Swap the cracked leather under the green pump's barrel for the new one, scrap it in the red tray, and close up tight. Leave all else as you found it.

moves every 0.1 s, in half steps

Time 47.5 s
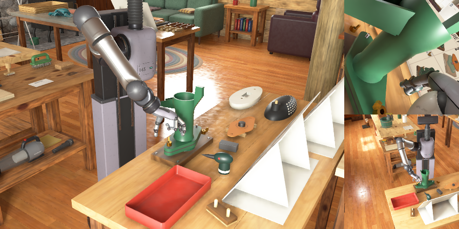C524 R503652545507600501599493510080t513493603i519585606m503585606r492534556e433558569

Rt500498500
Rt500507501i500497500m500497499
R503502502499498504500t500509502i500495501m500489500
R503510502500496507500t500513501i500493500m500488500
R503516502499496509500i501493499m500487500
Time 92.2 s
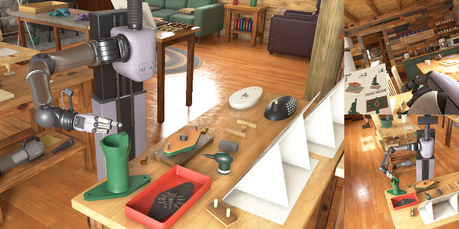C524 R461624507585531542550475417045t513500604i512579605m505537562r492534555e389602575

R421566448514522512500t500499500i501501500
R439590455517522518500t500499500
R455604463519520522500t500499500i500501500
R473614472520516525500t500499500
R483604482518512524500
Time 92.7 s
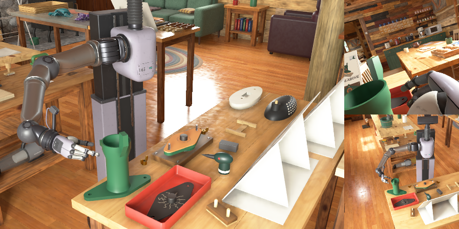C524 R446642496588535533539490408047t513498604i513580605m505537562r492534555e394603570

R492570490
R497534498506504509500
hold
hold
hold
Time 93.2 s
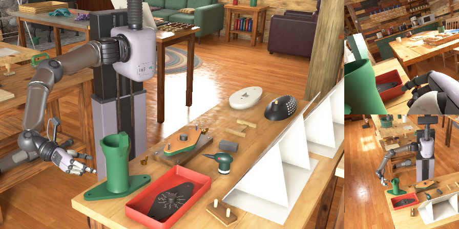C524 R444654494585541532535500406048t513498604i512580605m505537562r492534555e397604568

hold
hold
hold
R503496502
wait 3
Ri500501500
Rt500499500i501502500m499500506r500499502
Rt500496500i503505500m499505522r500499516
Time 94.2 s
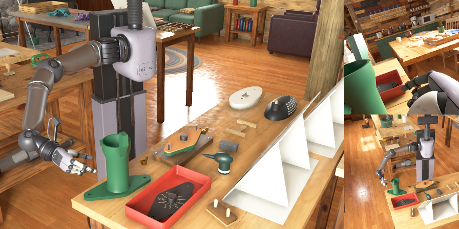C524 R445653494585541532535500406049t513498604i513581605m505536563r492534556e397604568

Rt500493499i504507499m498526538r498513537
Rt500493499i504506499m499546536r498539544
Rm502545522r497551531
Rm499529505r500543511
Rm499515499
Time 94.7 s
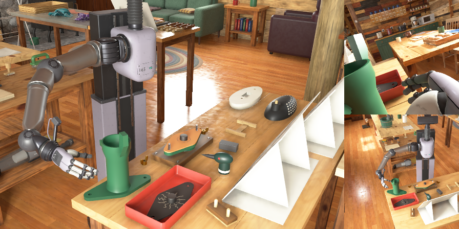C524 R445653494585541532535500406080t513490603i517589604m505583606r489579604e397604568

Rr500511498
R510500507m499504500
R535508516
R562514526r500501500
R577518532
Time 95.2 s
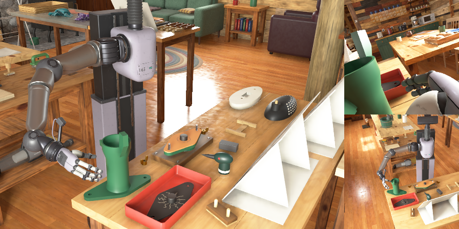C524 R449655496585541532535500406080t513489603i517589604m503590605r489590602e396604568

R579516533
R570514529
R557508523
R536504514
hold
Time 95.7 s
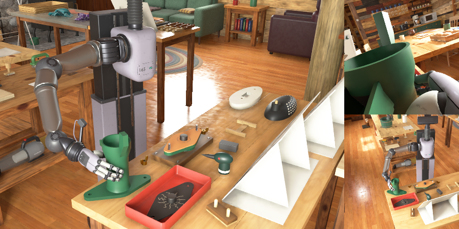C524 R463658501585541532535500406080t513489603i517589604m503590605r489590602e396603569

R507498504
Rt500505501i500490501m500494500r500494500
Rt500512501i500484501m500488500r500488500
Rt500514501i500485501m500488500r500488500
Rt500513500i500497500m500488500r500488500
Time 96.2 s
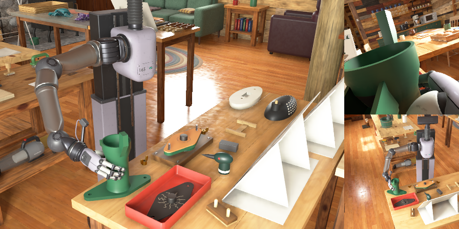C524 R464658502585541532535500406066t513500605i517577605m503580605r489580602e396603569

Rt500508500i500502500m500488500r500497500
Rt500510501i500493501m500498500r500499500
Rt501525499i500483500m500495500r500497500
Rt502539494i500475498m500490499r501494500
Rt502540493i500475498m500488499r501493500
Rt502540492i499475497m500487498
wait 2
R499492502
R499476502
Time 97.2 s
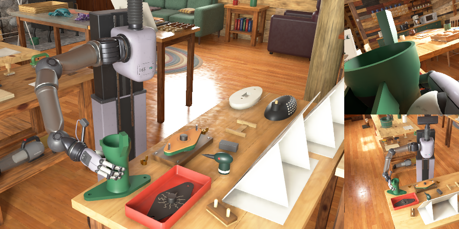C524 R464658502585541532535500406061t513503605i517576605m503577605r489579602e396603569

R499458502
R499442502
R501434503
R502446504
R499458504
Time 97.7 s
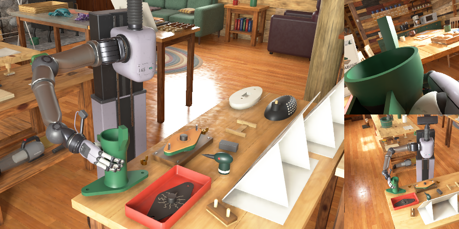C524 R464650502585541532535500406060t505503604i516575605m502577605r490579602e392602572

hold
hold
hold
R532476516501492498500
R565464528502484497500
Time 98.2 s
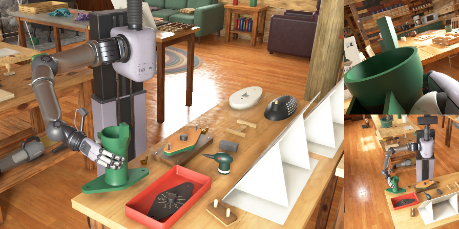C524 R466648502585540534537501407060t505503604i516575605m502577605r490579602e392602572

R590454538502476497500
R595452541499476497500
R594452543498478499500
R592452546497480501500
R590454552499480502500
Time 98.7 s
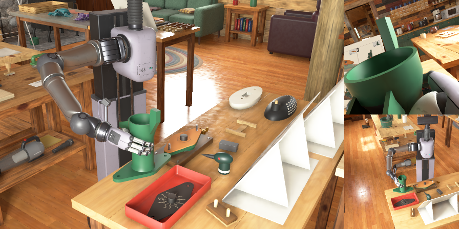C524 R484641510580538547551501414060t505503604i516575605m502577605r490579602e398598567

R590456557499482502500
R585456563499484502500
R579456569497484501500
R572458576498484499500
R565464583498482499500
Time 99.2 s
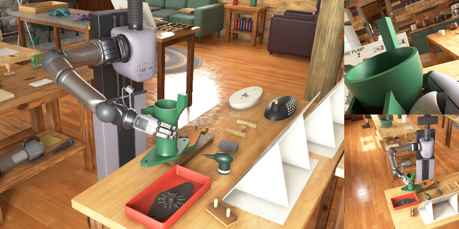C524 R504633525572538558563500422060t505503604i516575605m502577605r490579602e404594564

R558472591500482500500
R552482596499484502500
R546486602499486502500
R542488604497486501500
R536490605
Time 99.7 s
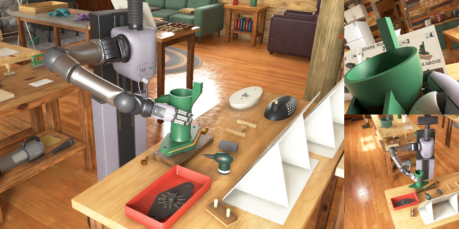C524 R515631545565538566571501430060t505503604i516575605m502577605r490579602e406592563

R530492608
R517498609500502500500
R503502605500506500500
R497502574499506502500
R495498540
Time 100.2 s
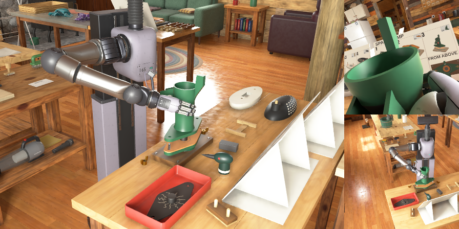C524 R518633565566538565570501428060t505503604i516575605m502576605r490578602e403593565

R498494513
hold
hold
hold
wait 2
R499494504
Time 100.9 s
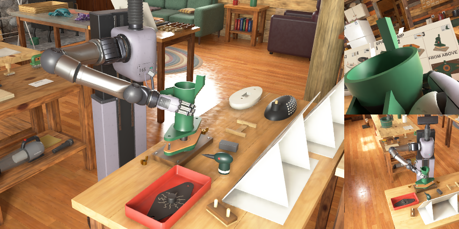C524 R518633566566538564569501428060t505503604i516575605m502577605r490578602e402593565

hold
hold
R499492504
R499492504
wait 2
R501502503498500499500
R499514502499502497500
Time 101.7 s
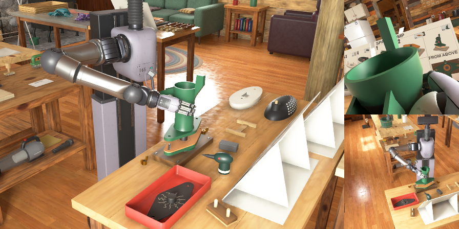C524 R518633566566538564570501428060t505503604i516575605m502577605r490578602e402594565

R499522502
R499524502
R501524503
R499524504
R499522504
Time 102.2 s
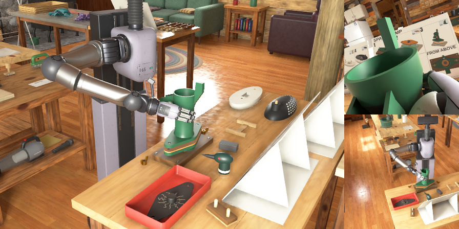C524 R518639566567537564569501427060t505503604i516575605m502577605r490578602e402601564

R499516504
R501506503
R499498504
hold
hold
hold
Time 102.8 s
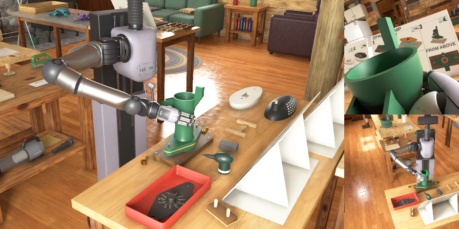C524 R518643566567537564569500427060t505503604i516575605m503577605r490578602e403603564

R501500506500500500500t504521499i501488500m501494500r500497500
Rt499500500i500499500m500499500r499500500
Rt500499500i500501500m500502500r500502500
Rt500498500i500502500m500503500r500503500
R499502504500500500500t501497500i500503500m500504500r501504500
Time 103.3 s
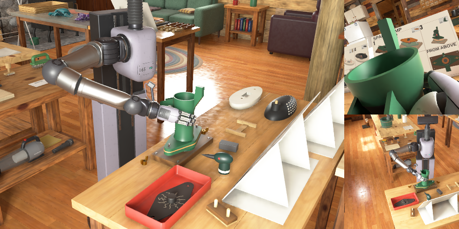C524 R518643566567537564569500428065t504500603i515578605m503578605r489580602e403603564

Rt504493500i500508500m500507500r500507500
Rt508487499i501512499m500510500r500509500
Rt510487498i502510499
Rt510491498i502504500m501505500
Rt509496498
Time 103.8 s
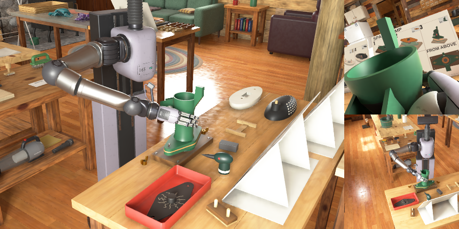C524 R518643566567536564569500428080t512486602i517590604m503589605r489590602e403604564

Rt507498499
Rt507500500
Rt504502501
Rt503503501i501499500
Rt502504501
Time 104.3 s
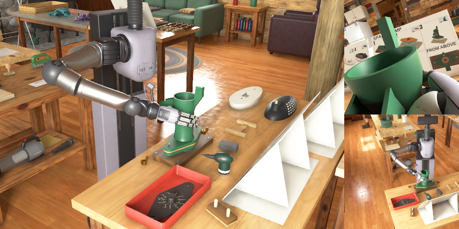C524 R518643566567536564569500428080t518488602i518589604m503590605r489590602e403604564

Rt502503501
Rt502503501
Ri499500500
Rt501503500
hold
Rt500502500
Rt499501500
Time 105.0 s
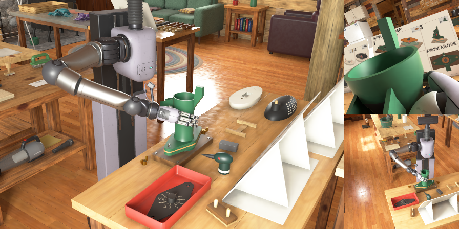C524 R518643566567536564569500428080t518493603i517589604m503590605r489590602e403604564

Rt497501500
Rt499499500
Rt497497500
Rt496497500
Rt498497500
hold
Rt499499500
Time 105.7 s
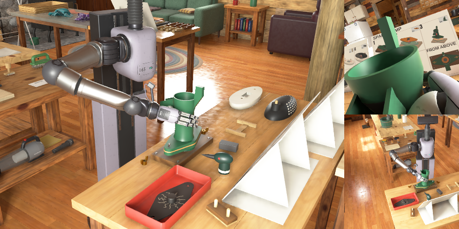C524 R518643566567537564569500428080t513490603i517589604m503590605r489590602e403604564

Rt502499500
Rt502499500
Rt502500500
Rt502500500
Rt503500500
hold
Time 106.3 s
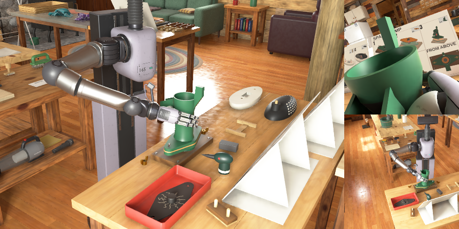C524 R518643566568536564569500428080t512490603i517589604m503590605r489590602e403605564

Rt504499500
hold
Rt504498500
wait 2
Rt505500500
hold
R488496492
R466492468t504501500
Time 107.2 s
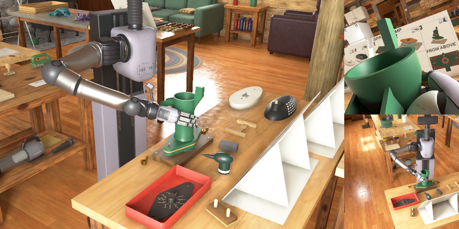C524 R517643566568536564569499428080t513488603i517589604m503590605r489590602e402604565

R444490447t504501500
R432488436t500501500
R432492443495494504500
R440498460486482507500t497500500
R446504477477474513500
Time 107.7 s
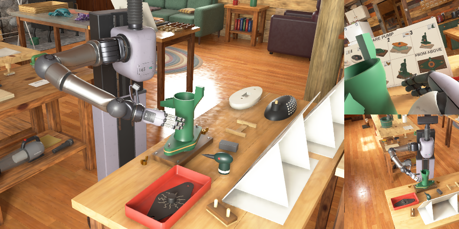C524 R504641554565539565571498430080t516490603i517589604m503590605r489590602e395600569

R452508483472474520500
R453510484472478525500
R456510483471482526500
R463512483470486528500t499500500
R468514484468490527500
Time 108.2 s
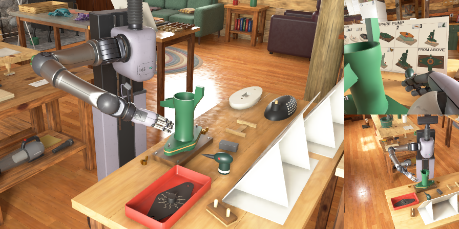C524 R493644551546562564582498443080t514490603i517589604m503590605r489590602e392599571

R472518484468494527500t499500500
R476520486468496527500
R480522487468498527500
R483524486466498526500
R484526485465498525500
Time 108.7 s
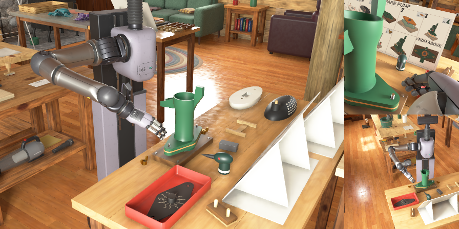C524 R488649547530583548584501446080t513490603i517589604m503590605r489590602e391599573

R485528486465498525500
R485532486465500525500
R487534487463500524500
R488536485463498524500
R488538485462498521500
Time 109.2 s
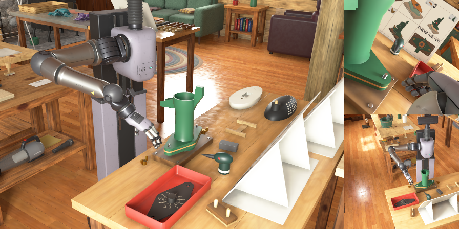C524 R484657542513596524584502446080t513490603i517589604m503590605r489590602e391598572

R489542488462496521500
R489544488464496519500
R491536492468496515500e504508493
R496522495
R498508499491498503500
